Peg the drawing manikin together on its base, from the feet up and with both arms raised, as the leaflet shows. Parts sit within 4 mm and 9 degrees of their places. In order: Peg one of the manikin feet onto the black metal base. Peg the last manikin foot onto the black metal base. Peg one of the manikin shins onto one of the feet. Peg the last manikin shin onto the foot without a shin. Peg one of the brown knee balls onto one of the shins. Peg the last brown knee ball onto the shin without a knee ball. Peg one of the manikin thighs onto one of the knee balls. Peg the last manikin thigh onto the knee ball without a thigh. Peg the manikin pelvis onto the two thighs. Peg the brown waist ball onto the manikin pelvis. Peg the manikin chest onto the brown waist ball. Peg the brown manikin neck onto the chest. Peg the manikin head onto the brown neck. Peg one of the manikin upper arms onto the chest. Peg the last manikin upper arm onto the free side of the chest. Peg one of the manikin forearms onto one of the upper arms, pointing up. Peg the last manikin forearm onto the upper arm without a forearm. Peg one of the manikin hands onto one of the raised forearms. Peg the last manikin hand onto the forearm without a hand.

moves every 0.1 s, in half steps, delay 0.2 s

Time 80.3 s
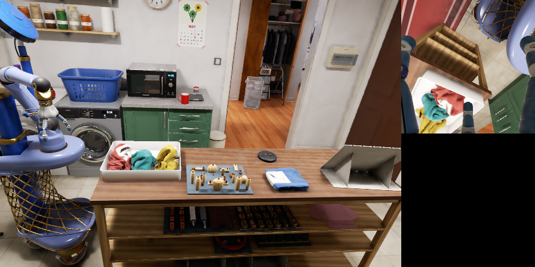C527 R320652536500600498488502599142t500418647i571541647m429541647e249593578

B500514500
B500509500
B500505500
B500503498
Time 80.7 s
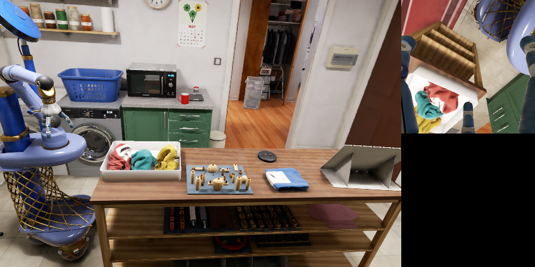C527 R319652545500600498488502599142t500418647i571541647m429541647e248593587

B500504494
B500508488
B501513481
B501517475
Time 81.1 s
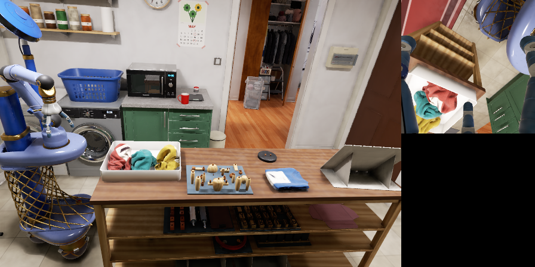C527 R318652546500600499489501599142t500418647i571541647m429541647e248593589

B500520470
B501524465
B501529459
B501533453
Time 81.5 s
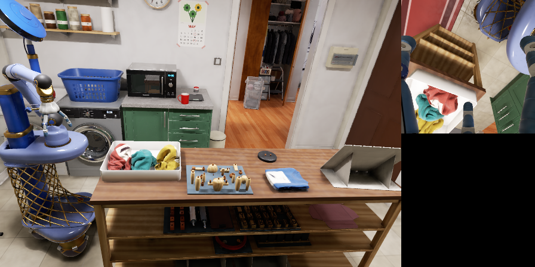C527 R313652550500600499496501600142t500418647i571541647m429541647e246593597

B502536448
B502539444
B502542441
B503545436
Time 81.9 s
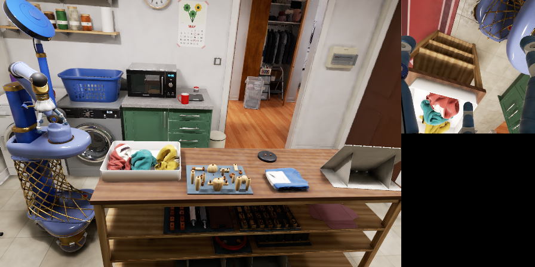C527 R303652557500600499510501599142t500418647i571541647m429541647e244593614

B503547433
B503549430
B503551427
B504552425
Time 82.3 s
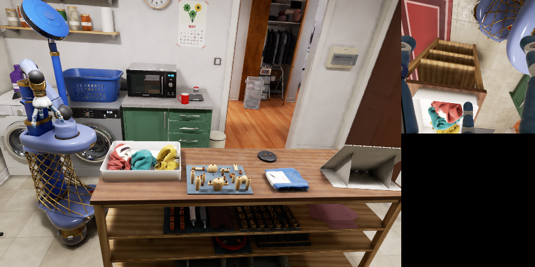C527 R293652570500600499530501596142t500418647i571541647m429541647e245593637

B504553423
B504554422
B504556421
B504555422
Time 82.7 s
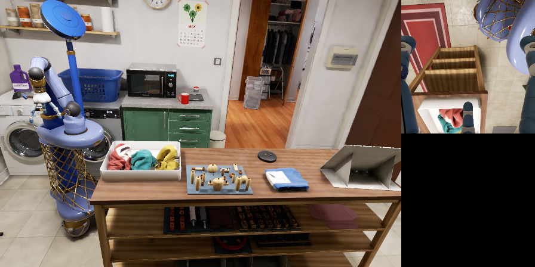C527 R283652587499600499551501586142t500418647i571541647m429541647e253593663

B504556420
B504554422
B504554423
B503552425
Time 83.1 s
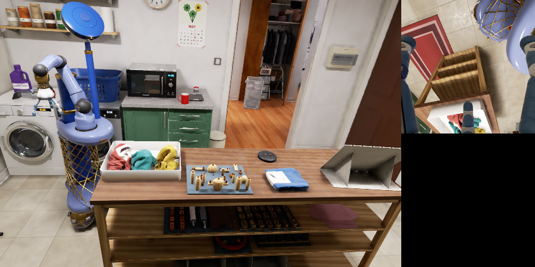C527 R278652608499600499570502571142t500418647i571541647m429541647e267593689

B503550428
B503549430
B503547433
B503545435
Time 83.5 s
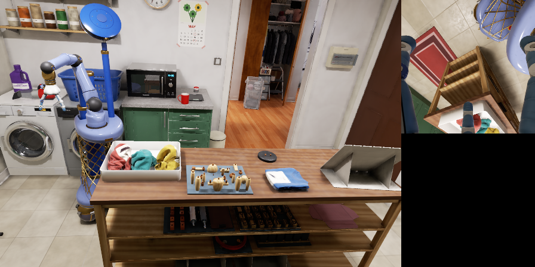C527 R278652628499600499585501553142t500418647i571541647m429541647e286593709

B502541441
B502539445
B502537448
B501533453
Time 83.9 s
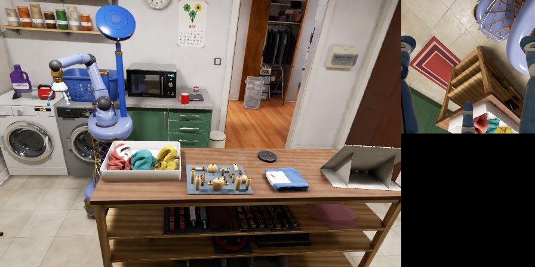C527 R281652644499600499594502535142t500418647i571541647m429541647e305593722

R498500499 B501528459
B501525464
B501521470
B500517476
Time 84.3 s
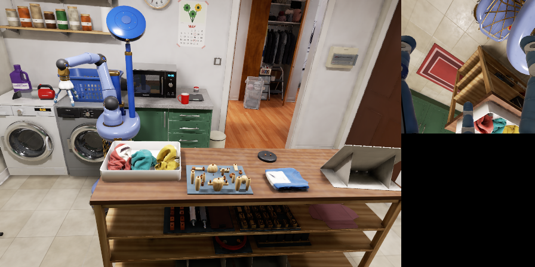C527 R286652656499600499598502521142t500418647i571541647m429541647e321593730

B500513482
B500509487
hold
B500502499
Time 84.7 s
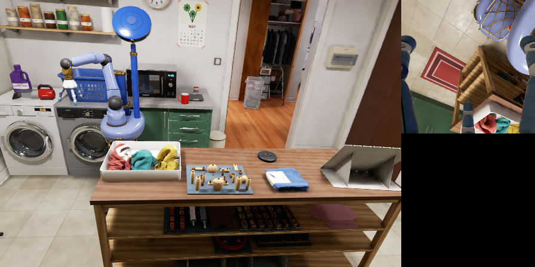C527 R289652662499600500599502513142t500418647i571541647m429541647e330593733

B501504500
B502508500
B502512500
B502516500
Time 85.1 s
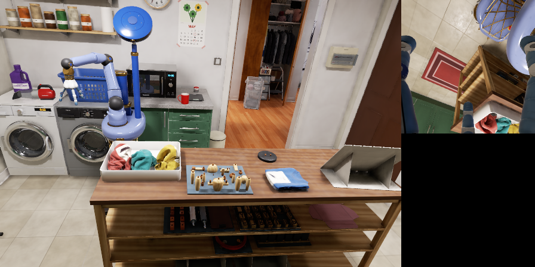C527 R290652662499600500599501512142t500418647i571541647m429541647e332593733

B503519500
B504523500
B505528501
B506531501
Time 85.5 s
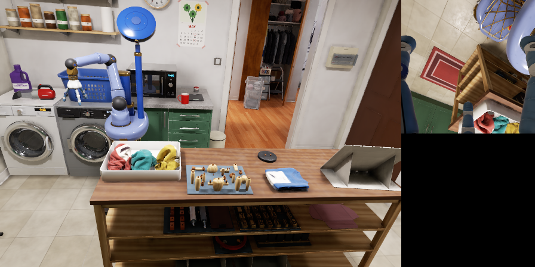C527 R297652662499600500599501512142t500418647i571541647m429541647e339593733

B506535500
B506538500
B507541500
B508544500
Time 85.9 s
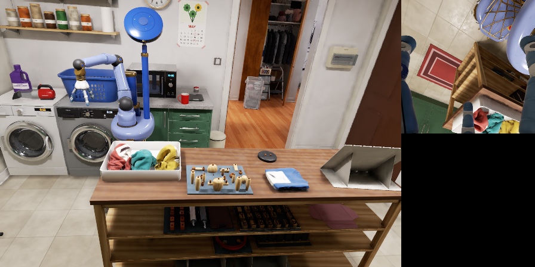C527 R311652661499600500599501512142t500418647i571541647m429541647e353593732

B508547500
B508550500
B509552500
B509554500
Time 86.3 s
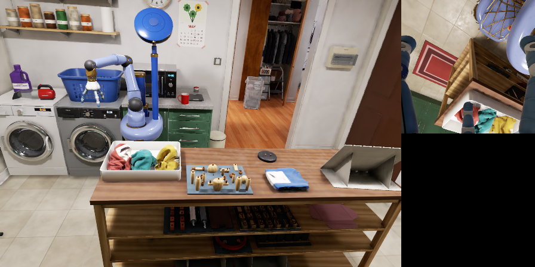C527 R331652660499600500599501512142t500418647i571541647m429541647e373593731

B509555500
B510558500
B510560501
B510561501
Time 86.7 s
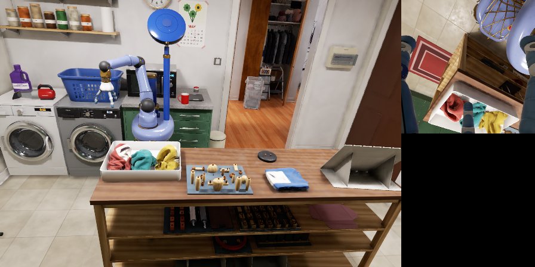C527 R355652660499600500599501512142t500418647i571541647m429541647e397593730

B511561500
B511562500
B511563500
B510563500
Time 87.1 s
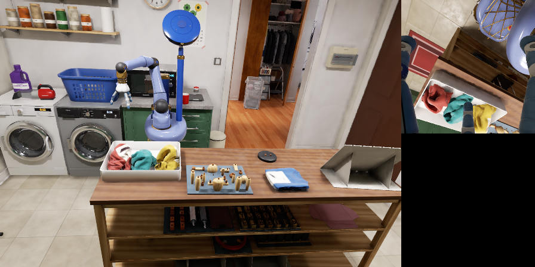C527 R383652659498600500599502512142t500418647i571541647m429541647e424593729

B510563500
B511563500
B511561501
B510561501
